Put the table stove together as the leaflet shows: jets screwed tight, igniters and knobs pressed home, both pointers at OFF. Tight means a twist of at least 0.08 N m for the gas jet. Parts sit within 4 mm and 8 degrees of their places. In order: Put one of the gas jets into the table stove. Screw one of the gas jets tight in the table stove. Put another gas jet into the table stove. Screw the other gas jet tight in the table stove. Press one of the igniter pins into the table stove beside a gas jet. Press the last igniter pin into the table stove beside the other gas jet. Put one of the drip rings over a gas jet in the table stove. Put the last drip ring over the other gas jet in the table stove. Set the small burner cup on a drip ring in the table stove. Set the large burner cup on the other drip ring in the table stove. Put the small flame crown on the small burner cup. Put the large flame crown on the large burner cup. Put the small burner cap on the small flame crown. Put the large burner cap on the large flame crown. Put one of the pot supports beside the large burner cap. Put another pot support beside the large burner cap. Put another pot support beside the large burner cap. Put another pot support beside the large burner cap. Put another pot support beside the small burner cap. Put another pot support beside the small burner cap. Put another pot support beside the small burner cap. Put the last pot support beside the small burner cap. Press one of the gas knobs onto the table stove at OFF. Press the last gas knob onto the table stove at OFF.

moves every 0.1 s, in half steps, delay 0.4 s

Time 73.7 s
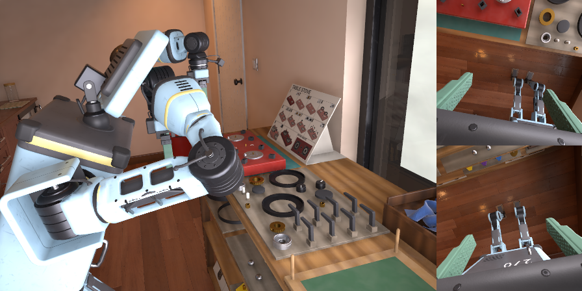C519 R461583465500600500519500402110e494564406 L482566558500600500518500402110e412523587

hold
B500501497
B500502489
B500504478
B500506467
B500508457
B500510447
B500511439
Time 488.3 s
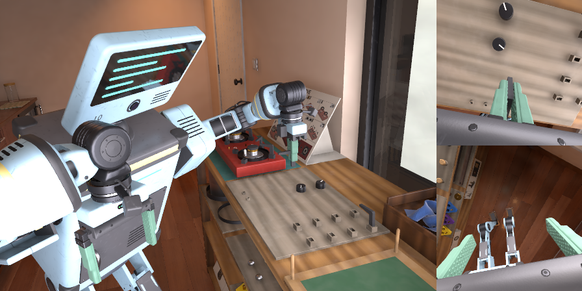C519 R451593376500600500437500422110e394557328 L553606509503600500528499404008e516585569

Re504506499 L473500554501462502500e448500531
L473498554500460500500e443498531
L470500553500460500500e441498530
L472496552500462500500
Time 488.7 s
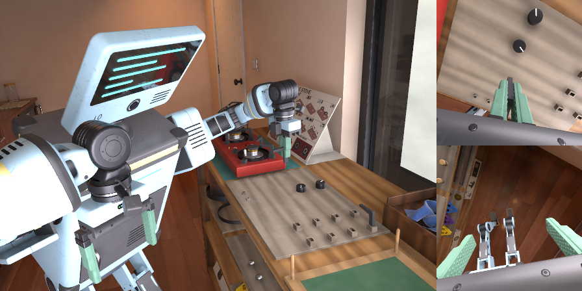C519 R451593376500600500437500422110e394557328 L548606518502600501550500413008e508585575

L475498554501462502500e445500524
L476500553500460500500
L475500554500460500500e441498519
L475500554500462500500
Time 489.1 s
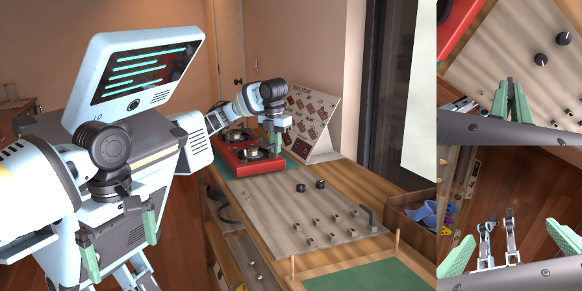C519 R451593376500600500437500423110e394558328 L542605530502600501573500432008e495585581

L473498554500462500500e440496515
L473498554500462500500
L473500554501460502500
L474502552501460502500e445500507
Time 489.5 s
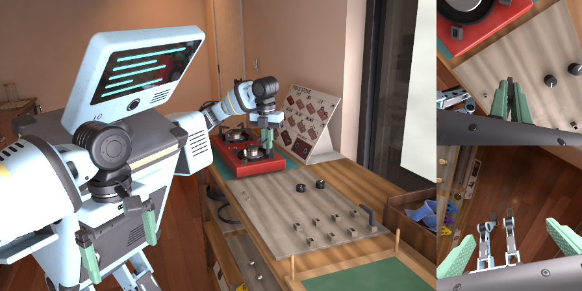C519 R451593376500600500437500422110e394558328 L536605542501600502590500456008e483585585

L475500554500462500500
L475498554500462500500
L475496554499460498500e448496502
L475498554500460500500
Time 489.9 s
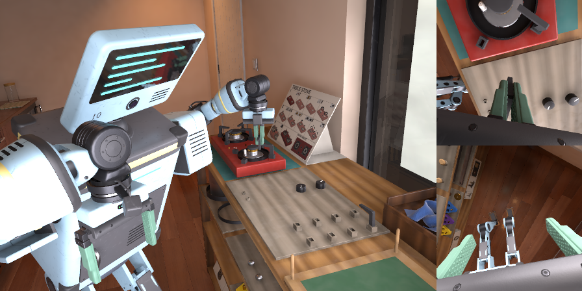C519 R451593376500600500437500422110e394557328 L531606553500600502599500484008e471584587

L474500552500462500500
L474502552500462500500
L473500554500462500500
L471498555500462500500
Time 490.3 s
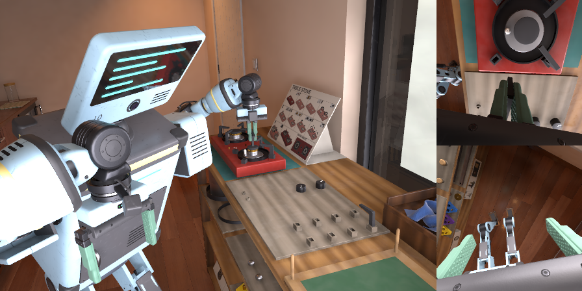C519 R451593376500600500437500422110e394557328 L525605565500600501599500513008e460584588

L471498555500460500500
L473500554500460500500
L473500554500462500500
L472500552500462500500
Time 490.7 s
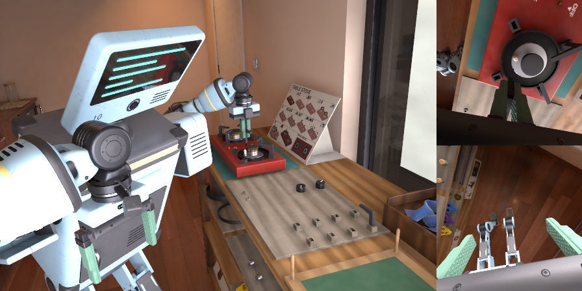C519 R451593376500600500437500422110e394558328 L520605575500600501593500537008e453584587

L473508550500460500500
L479520542500462500500
L488540526500468500500
L497550510502472499500
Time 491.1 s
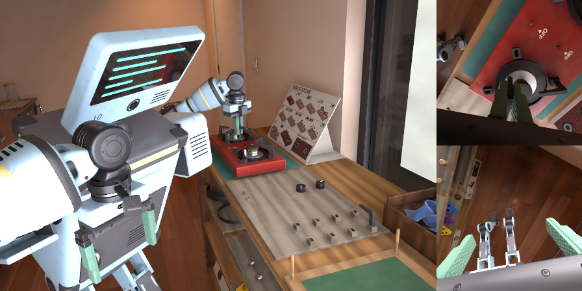C519 R451593376500600500437500422110e394557328 L513605588500600500576500565008e444584586

L500544500502480499500
L499530498500488500500
L500514500
hold
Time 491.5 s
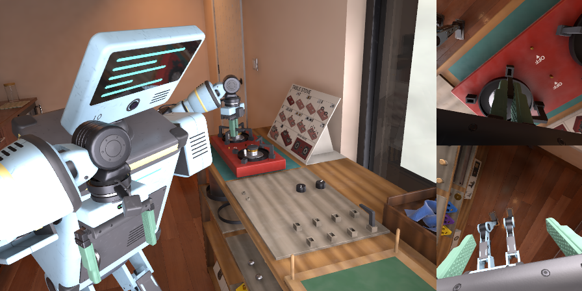C519 R451593376500600500437500422110e394557328 L510613594500600500557500582008e440587584

hold
hold
L501502497
L501504497
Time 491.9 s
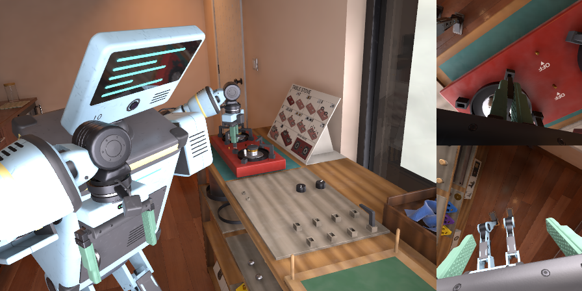C519 R451593376500600500437500422110e394557328 L511617594500600500552500585008e439589584

L501506497
L500506500
L500506500
L500506500
L500506500
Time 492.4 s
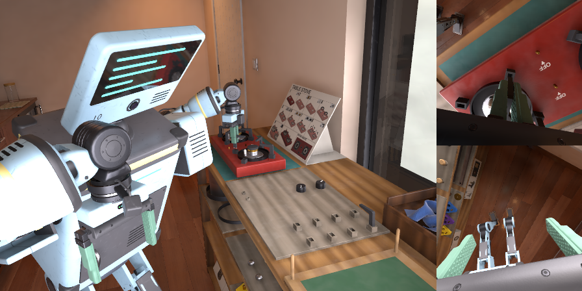C519 R451593376500600500437500422110e394557328 L511618594500600500552500585008e439589584

L500506500
L500508500
L500508500
L500508500
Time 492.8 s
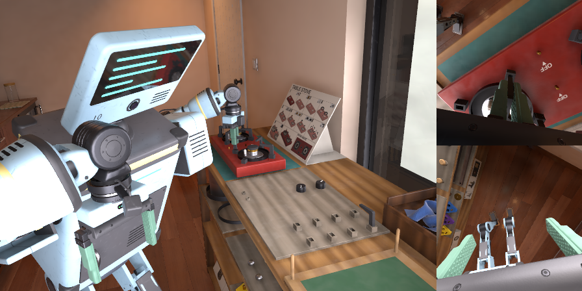C519 R451593376500600500437500422110e394557328 L511619594500600500552500585008e439590584

L500508500
L500508500
L500506500
L500508500
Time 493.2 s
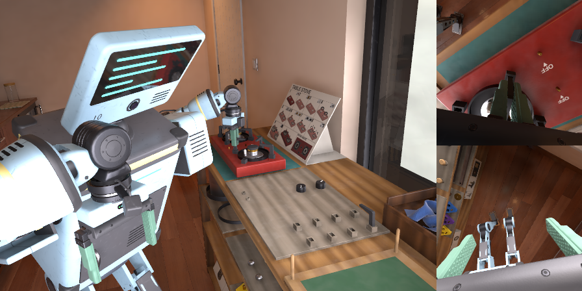C519 R451593376500600500437500422110e394557328 L511621594500600501552500585008e439591584

L500508500
L500508500
L501506497
L502506499
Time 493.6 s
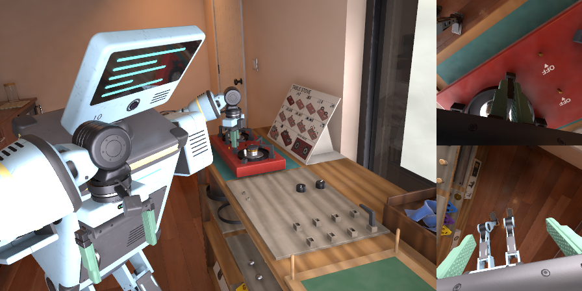C519 R451593376500600500437500422110e394557328 L511622594500600500552500585008e438591584

L502506499
hold
L500500500
hold
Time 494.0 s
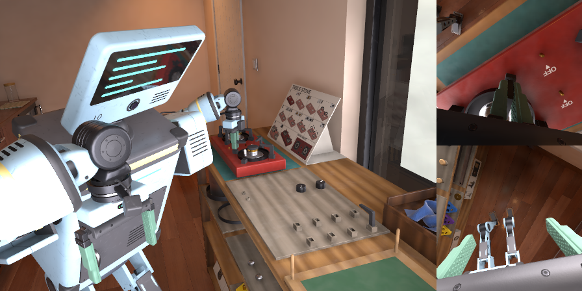C519 R451593376500600500437500422110e394557328 L511624594499600501552500585008e438592583

hold
hold
hold
hold
L502500499500500500516
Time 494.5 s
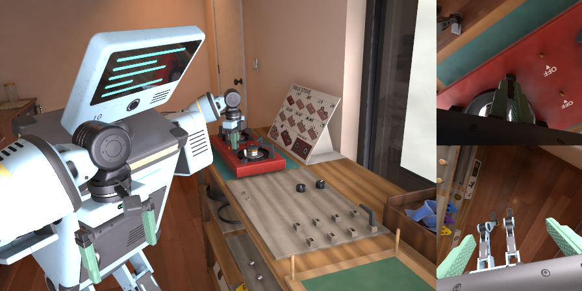C519 R451593376500600500437500422110e394557328 L511624594500600500552500585008e438592583

hold
hold
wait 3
L500480500
L501458497
